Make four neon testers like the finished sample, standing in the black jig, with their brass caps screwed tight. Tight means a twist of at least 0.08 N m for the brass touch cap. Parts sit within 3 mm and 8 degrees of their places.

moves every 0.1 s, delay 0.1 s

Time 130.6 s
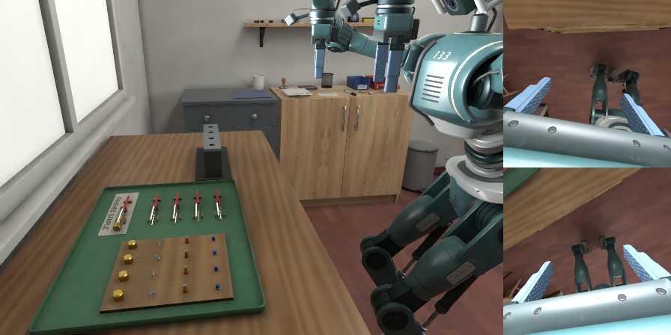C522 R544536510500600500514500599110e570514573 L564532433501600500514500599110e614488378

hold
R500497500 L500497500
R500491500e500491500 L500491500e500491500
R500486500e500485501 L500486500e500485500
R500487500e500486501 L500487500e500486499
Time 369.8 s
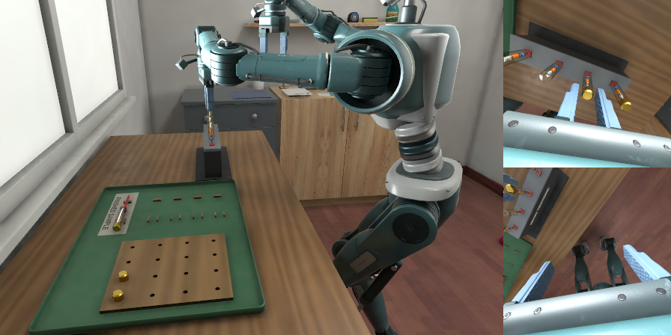C522 R515530553500600500555500584110e565508599 L464567541500600501455499589027e485524470

L499500500500447500500
L500500500500446500500
L500500500500446500500
L500500500500446500500
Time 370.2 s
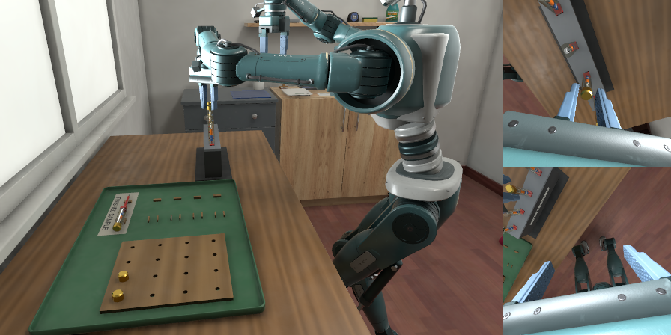C522 R515530553500600500555500584110e565508599 L464567541500600501404500528027e485524470

L500500500500447500500
L500500500500447500500
L500500500500447500500
L500500500500447500500
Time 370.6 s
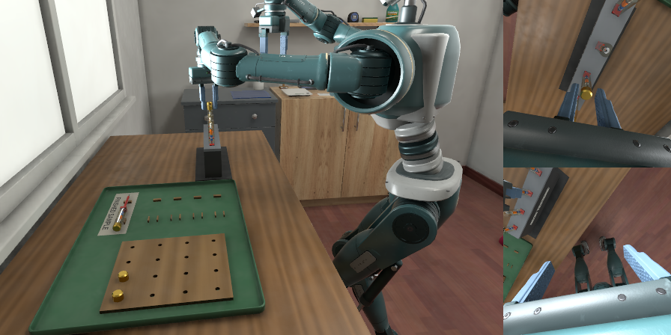C522 R515530553500600500555500584110e565508599 L464568541500600500414500450027e485525470

L500500500500447500500
L501500500500446500500
L501500500500446500500
L500500500500446500500
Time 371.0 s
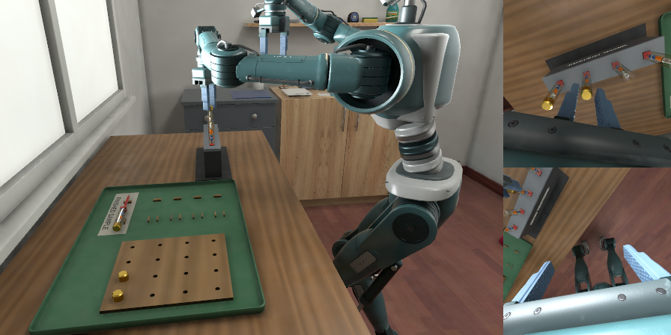C522 R515530553500600500555500584110e565508599 L464568541499600500477500403027e485525470

L500500500499447500500
L500500500499447500500
L500500500500446500500
L500500500500446500500
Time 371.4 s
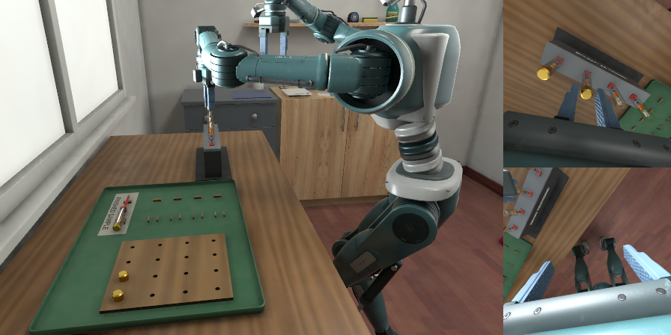C522 R515530553500600500555500584110e565508599 L464567541500600499555500416027e485525471

L500500500500446500500
L500500500500447500500
L500500500500449500500
L500500500500465500500
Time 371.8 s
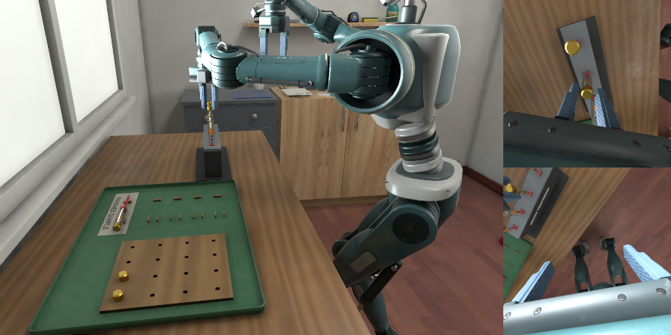C522 R515530553500600500555500584110e565508599 L464567541500600499598500482027e485526471

L500500500500487500500
hold
L500500500500500500484
hold
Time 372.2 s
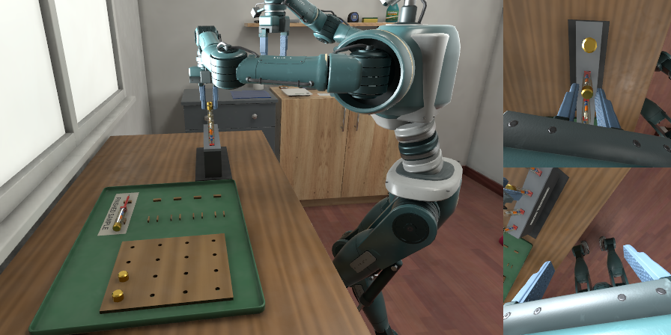C522 R515530553500600500555500584110e565508599 L464567541500600499600500494023e485526471

hold
hold
L500500500500501500500
L500500500500518500492
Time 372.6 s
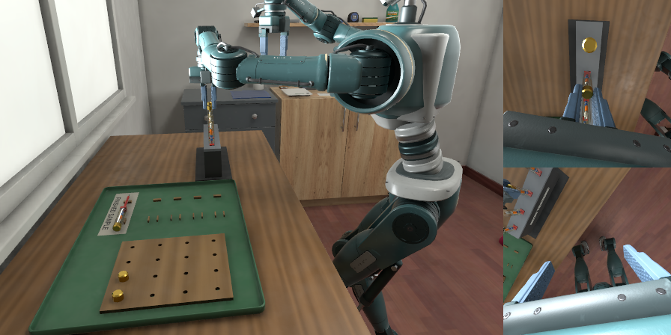C522 R515530553500600500555500584110e565508599 L464567541500600499600500493017e485526471

L500501500500540500500
L500501500500551500500
L500501500500553500500
L500501500500554500500
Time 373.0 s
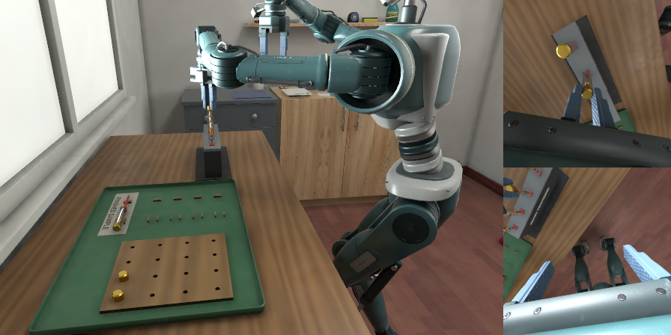C522 R515530553500600500555500584110e565508599 L463567541500600499572500431017e485526471

L501500500500554500500
L501500500500553500500
L500501500500554499500
L500501500499553499500
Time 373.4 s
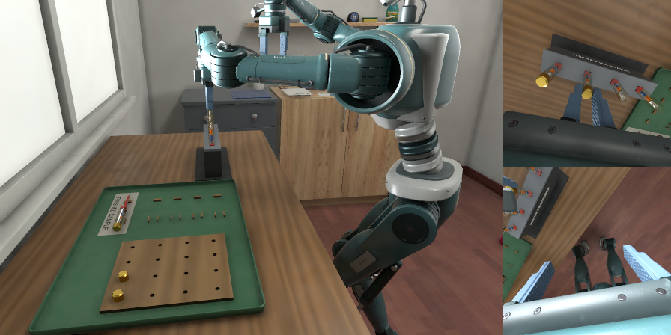C522 R515530553500600500555500584110e565508599 L463567541499600500499500400017e485525470

L501501500499553500500
L500501500500554500500
L500500499500554500500
L499501500500553500500
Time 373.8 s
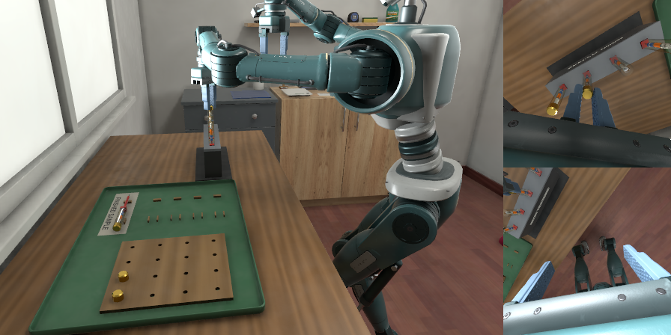C522 R515530553500600500555500584110e565508599 L464568542499600500427499432017e485525470

L499501500500553500500
L499501500500554500500
L500501500500554500500
L500501500500554500500
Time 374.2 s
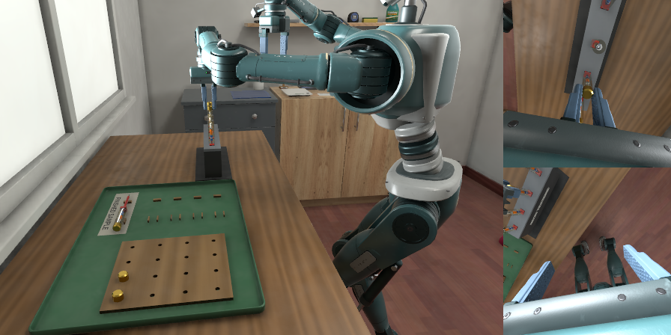C522 R515530553500600500555500584110e565508599 L464568542500600501400500506017e485525470

L499501500500554500500
L499501500500553500500
L499501500500553500500
L500501500500553500500
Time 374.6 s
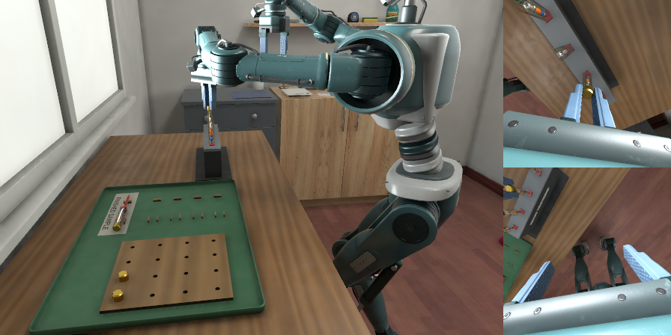C522 R515530553500600500555500584110e565508599 L464568541500600501436500577017e485524470

L500501500500554500500
L499501500500554500500
L499501500500553500500
L500501500500554500500
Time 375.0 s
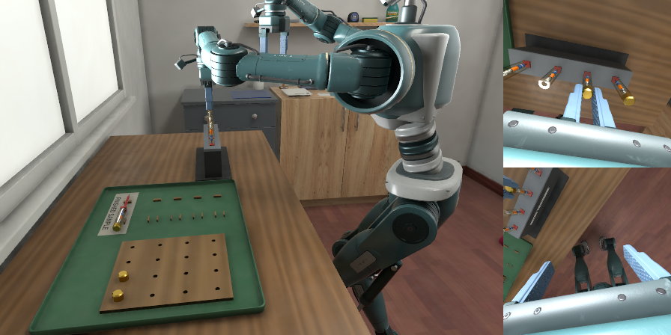C522 R515530553500600500555500584110e565508599 L464568541501600501512499599017e485524470

L500501500500554501500
L500501500500553500500
L500501500500552500500
L500501500500536500500
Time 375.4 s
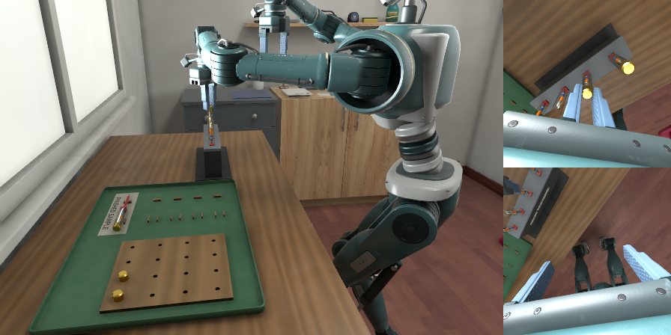C522 R515530553500600500555500584110e565508599 L464568541501600500580499560017e485524470

hold
hold
L500501500500500500500
L500501500500500500515
L500501500500500500510
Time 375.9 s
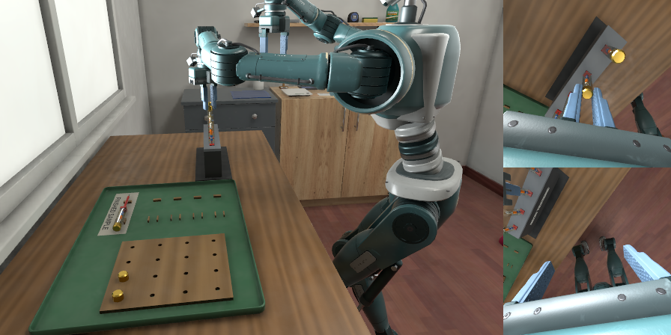C522 R515530553500600500555500584110e565508599 L464568541501600500587499550017e485524470

hold
hold
L500499500500499500500
L500499500500482500500
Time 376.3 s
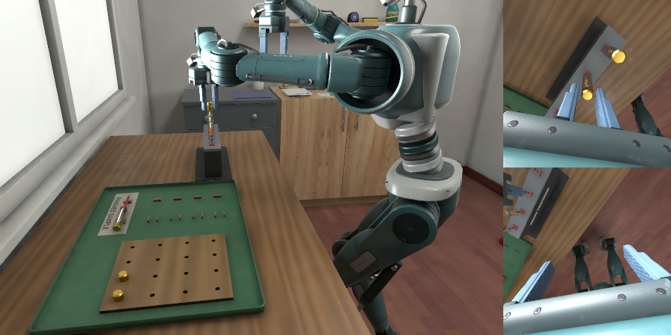C522 R515530553500600500555500584110e565508599 L464568541501600500587499550027e485524470

L500500500500460500500
L500500500500450500500
L500500500500447500500
L500500500500447500500
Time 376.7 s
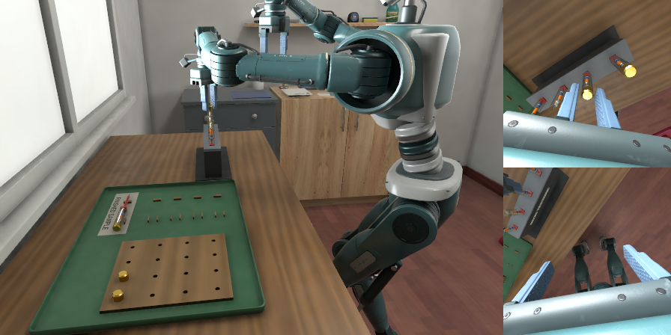C522 R515530553500600500555500584110e565508599 L464568541501600500544499590027e485524470

L500500500500447500500
L500500500500447500500
L500500500500447500500
L500500500500447500500
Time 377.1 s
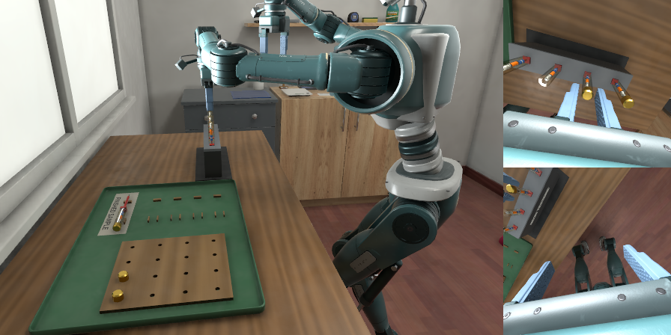C522 R515530553500600500555500584110e565508599 L464568541500600501465499594027e485525470

L500500500500447500500
L500500500500447500500
L500500500500446500500
L500499500500446500500
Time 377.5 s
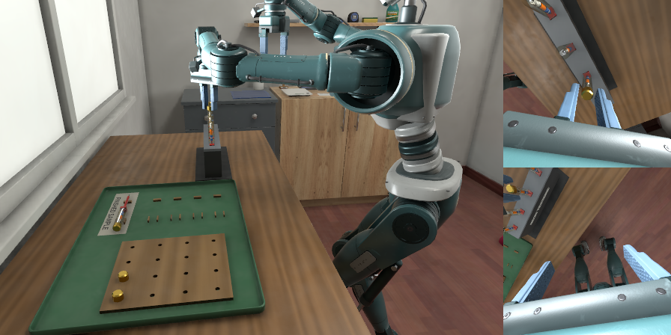C522 R515530553500600500555500584110e565508599 L464568541500600501408500539027e485525470

L500499500500447500500
L500500500500447500500
L500501500500446500500
L500500500500447500500
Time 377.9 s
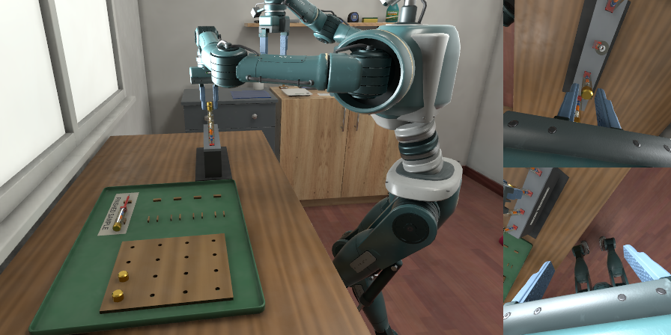C522 R515530553500600500555500584110e565508599 L464568542499600500409500460027e485525470

L500500500500447500500
L500500500500446500500
L500501500500447500500
L500500500500447500500e500498500
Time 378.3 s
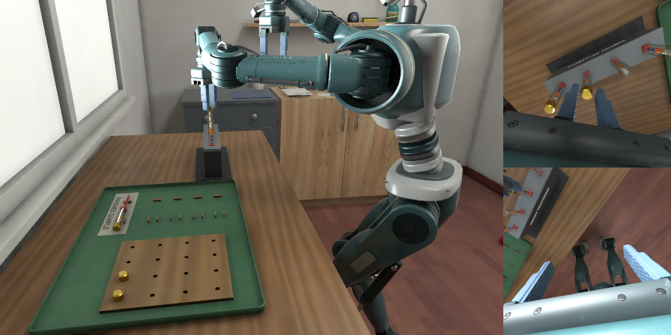C522 R515530553500600500555500584110e565508599 L464568541499600500466500406027e485526470

L500500500500446500500
L500500500500446500500
L500500500500446500500
L500500500500447500500
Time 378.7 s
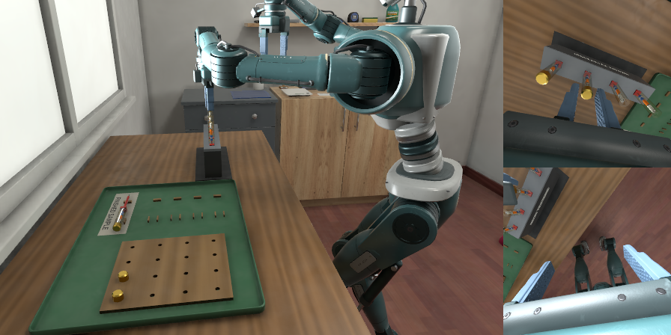C522 R515530553500600500555500584110e565508599 L463568541499600500546500411027e485525470

L500500500500447500500
L500500500500447500500
L500500500500449499500
L500500500500465499500
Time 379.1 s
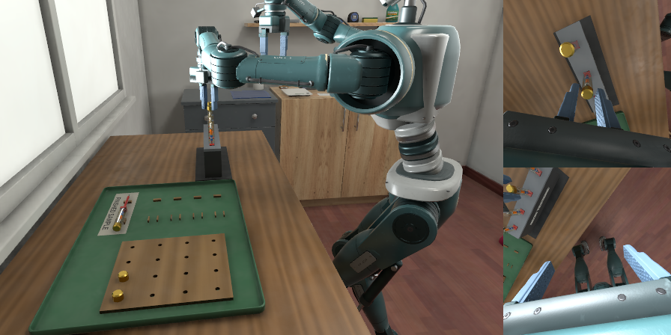C522 R515530553500600500555500584110e565508599 L464568541500600499596500472027e485526471

L500500500500487500500
hold
L500500500500500500484
hold
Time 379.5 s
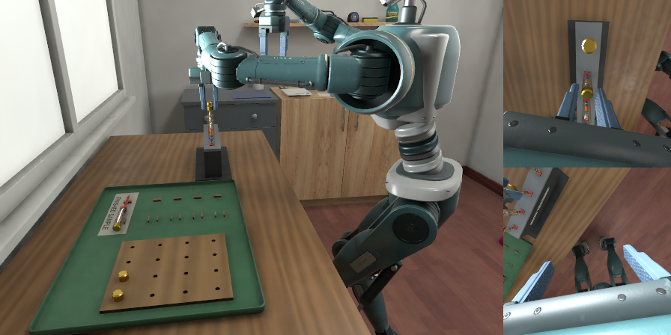C522 R515530553500600500555500584110e565508599 L464568541500600500600500493027e485526471

hold
hold
L500500500500502500500
L500500500500518500493
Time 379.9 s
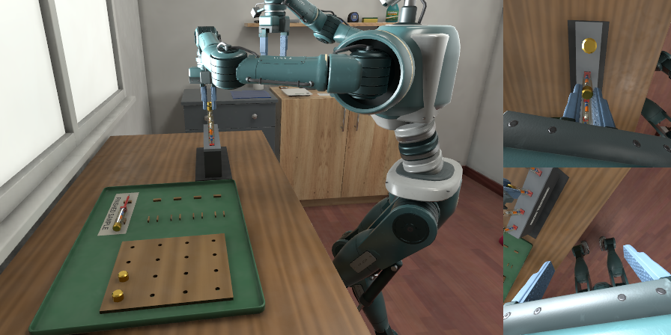C522 R515530553500600500555500584110e565508599 L464568541501600499600499492017e485526471

L500500500500539500500
L500500500500551500500
L500501500500554500500
L500501500500554500500
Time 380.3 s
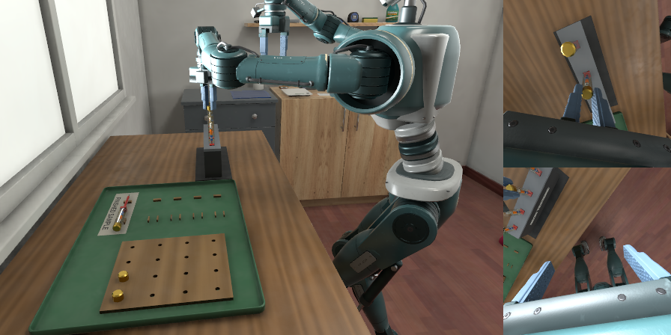C522 R515530553500600500555500584110e565508599 L463568541500600499578500437017e485526471

L500501500500553500500
L500501500500554500500
L500500500500554500500
L500501500500553500500
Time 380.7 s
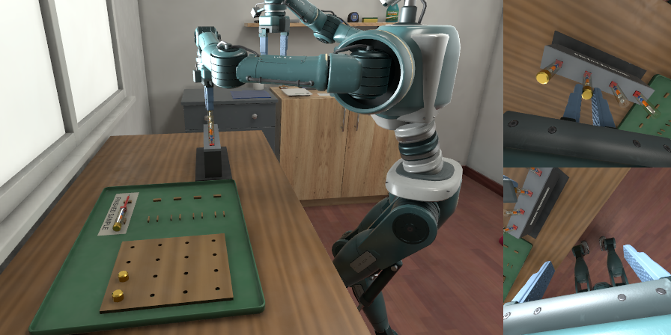C522 R515530553500600500555500584110e565508599 L463568542500600500508500400017e485525471

L500501500500553500500
L500501499500554500500
L499501499500553500500
L499501499500553500500
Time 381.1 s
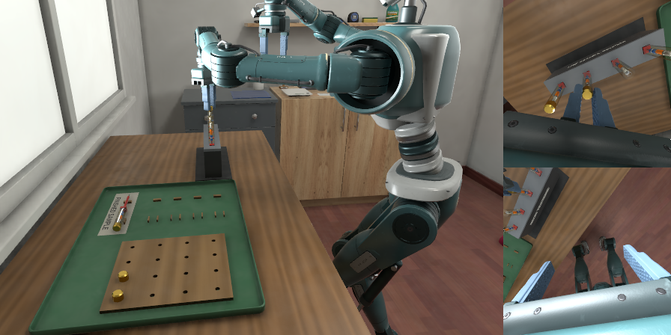C522 R515530553500600500555500584110e565508599 L464568542500600500433500425017e485525470

L500501499500554501500
L500501499500554501500
L500501500499553500500
L499501500499553500500
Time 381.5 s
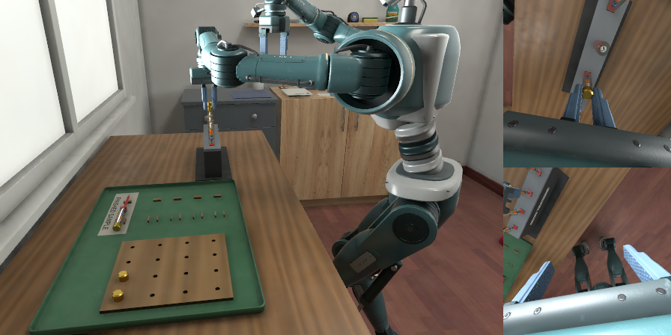C522 R515530553500600500555500584110e565508599 L464568541499600501400499497017e485525470

L499501500500554500500
L500501500500554500500
L500501500500554500500
L500501500500553500500
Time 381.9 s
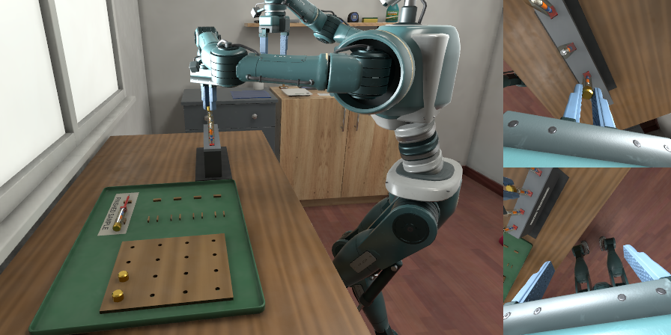C522 R515530553500600500555500584110e565508599 L464568541500600501430499571017e485525470

L500501500500554500500
L500501500500553500500
L500501500500554500500
L500501500500554500500
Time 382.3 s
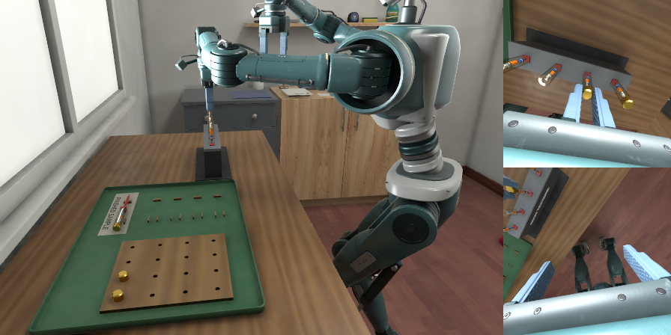C522 R515530553500600500555500584110e565508599 L464568541500600501503499600017e485525470

L500501500499554500500
L500501500499553500500
L500501500500552500500
L500501500500536500500
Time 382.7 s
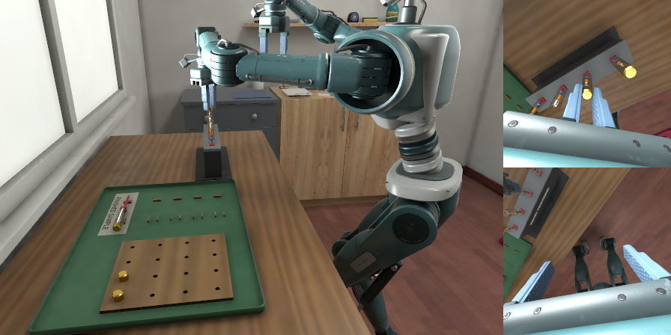C522 R515530553500600500555500584110e565508599 L464568541501600500575500566017e485524470

hold
hold
hold
L499501500500500500514
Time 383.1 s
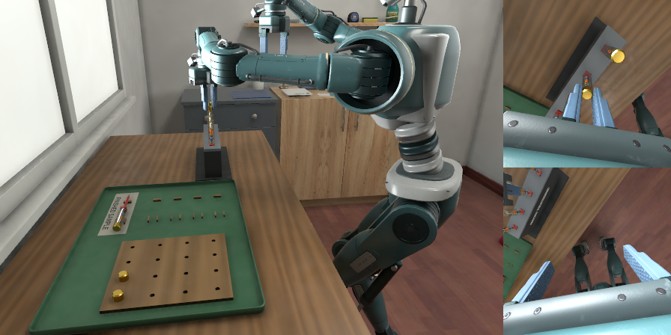C522 R515530553500600500555500584110e565508599 L464568541500600500587500549017e485524470

L499501500500500500510
hold
hold
L501499500500492500500
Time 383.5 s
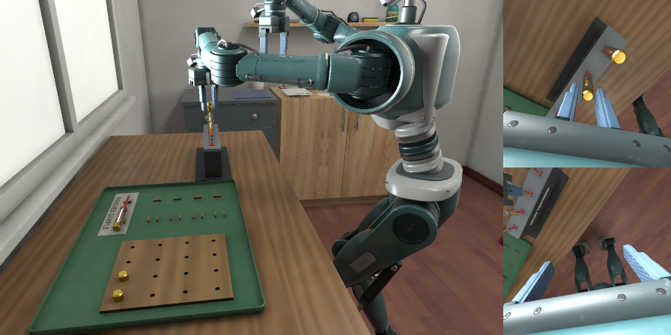C522 R515530553500600500555500584110e565508599 L464568541501600500587500549027e485524470

L501499500500471500500
L500500500500454500500
L499500500500448500500
L499500500500447500500
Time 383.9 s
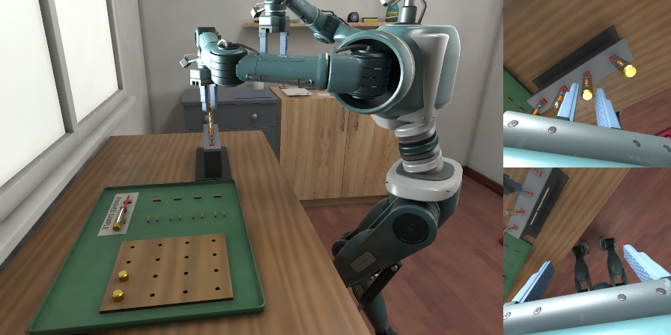C522 R515530553500600500555500584110e565508599 L464568541500600500545500589027e485525470

L500500500500448500500
L500500500500448500500
L500500501500447500500
L500500501500447500500
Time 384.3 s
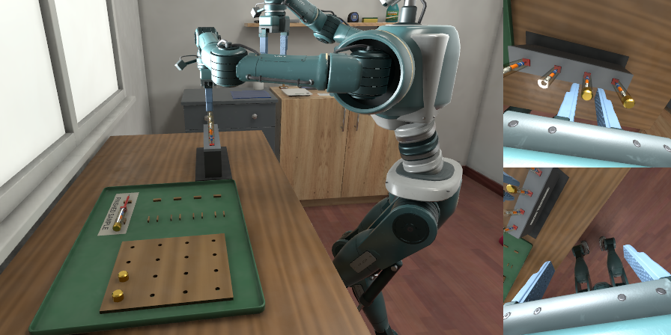C522 R515530553500600500555500584110e565508599 L464568541500600500467500594027e485525471

L501500500500448500500
L500500499501447500500
L500500499501447500500
L500500500500448500500
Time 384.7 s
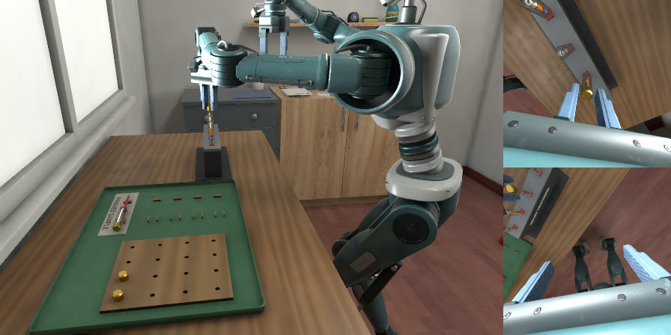C522 R515530553500600500555500584110e565508599 L464568541500600501410499543027e485525470

L500500500500447500500
L500500500500447500500
L500500500500447500500
L500501500500448500500
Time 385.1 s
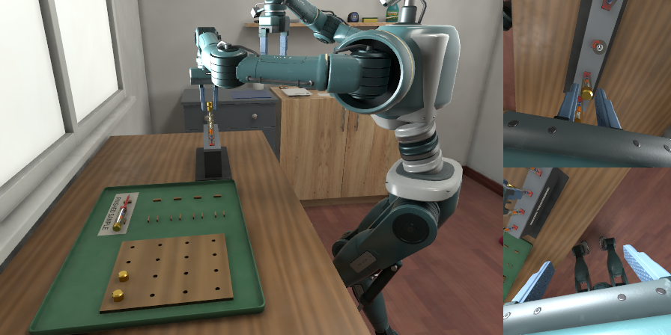C522 R515530553500600500555500584110e565508599 L464568542499600501407500464027e485526470

L500501500500448500500
L500500500500448500500e500497500
L500500500500448500500
L500500500500455500500
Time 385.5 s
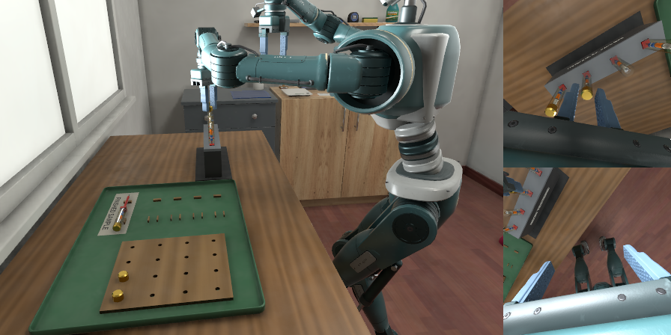C522 R515530553500600500555500584110e565508599 L463568542499600500460500408027e485525470

L500500500500476500500
hold
hold
L500500500500500500484
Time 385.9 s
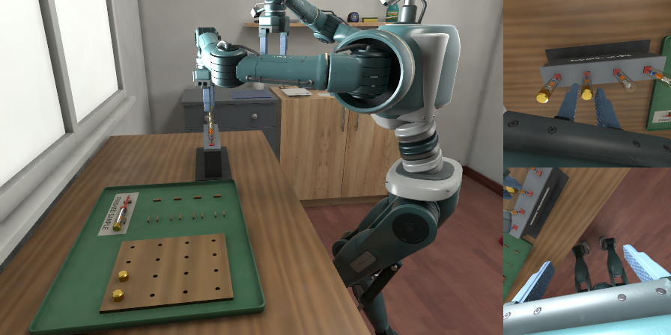C522 R515531553500600500555500584110e565508599 L463568541499600500481500402027e485525470

hold
hold
hold
L500500500500508500500
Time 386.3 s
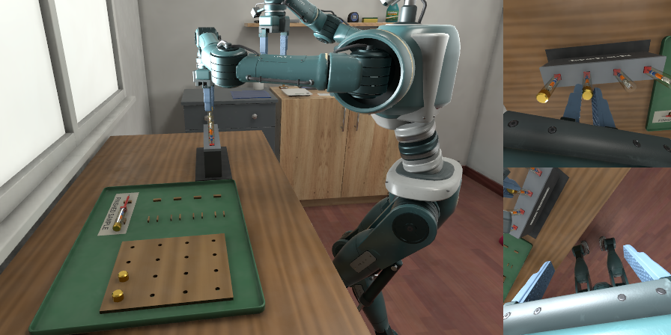C522 R515530553500600500555500584110e565508599 L463568541499600500481500402017e485525470

L500500500500525500493
L500500500500538500500
L500500500500542500500
L500500500500544500500
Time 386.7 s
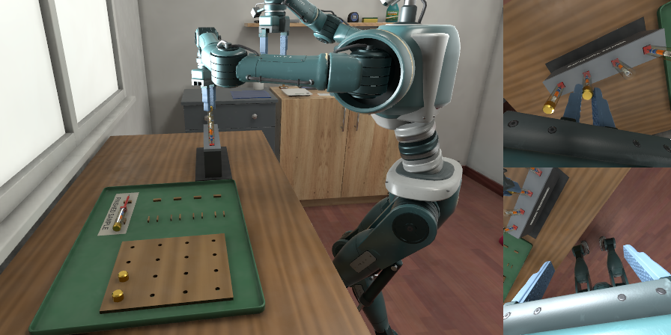C522 R515530553500600500555500584110e565508599 L464568542499600500436500423016e485525470

L500500500500544500500
L500500500500540500500
L500500500500531500500
L500500500500523500500
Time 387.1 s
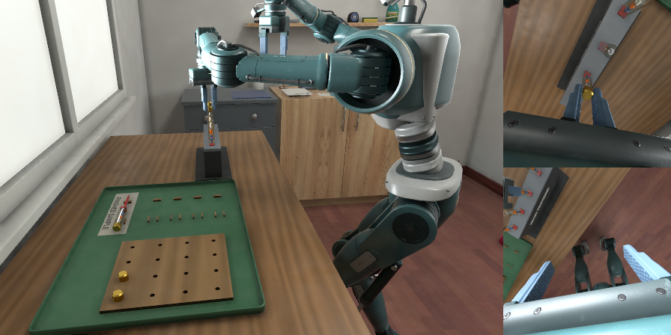C522 R515530553500600500555500584110e565508599 L464568542499600501404500470016e485525470

L500499500500520500500
L500499499500519500500
L500499499500519500500
L500500500499519500500
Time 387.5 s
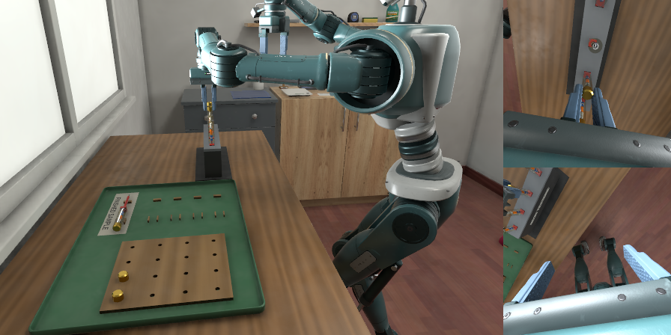C522 R515531553500600500555500584110e565508599 L464568542500600501400500500016e485525470

L500500500499520500500
L500500500500520500500
L500499499500519500500
L500499500500517500500
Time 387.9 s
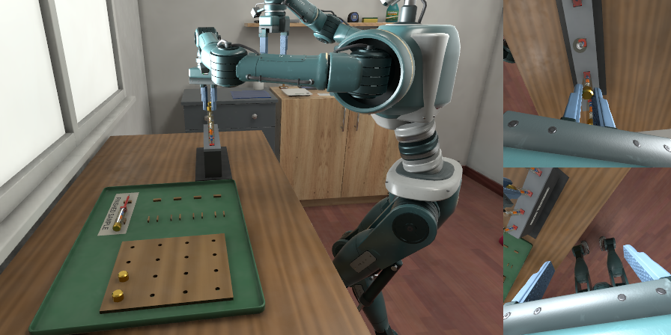C522 R515531553500600500555500584110e565508599 L464568542500600501405500530016e485525470

L500499500499513500500
L500499500499509501500
L500500500500497500500
hold
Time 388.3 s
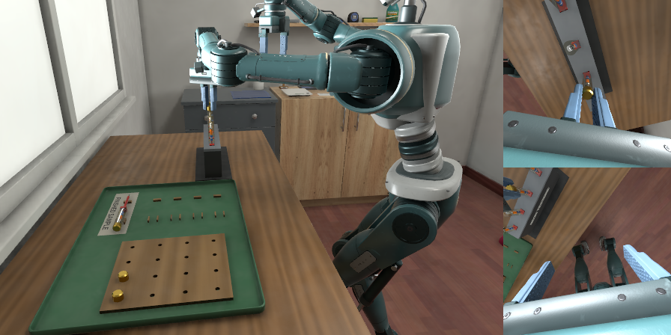C522 R515530553500600500555500584110e565508599 L464568542500600501408500539016e485525470

hold
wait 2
L500500500500500500515
L500500500500500500514
hold
